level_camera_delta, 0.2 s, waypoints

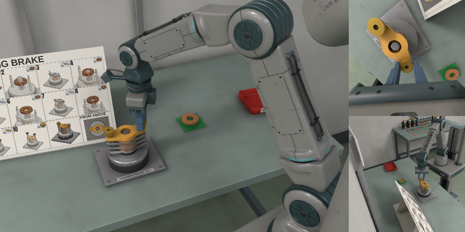R -100 670 838, 0 100 0, 13 0 99, 28. Camera 1657, -1 61 79, 100 1 0

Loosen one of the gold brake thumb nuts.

R499500499500438500490
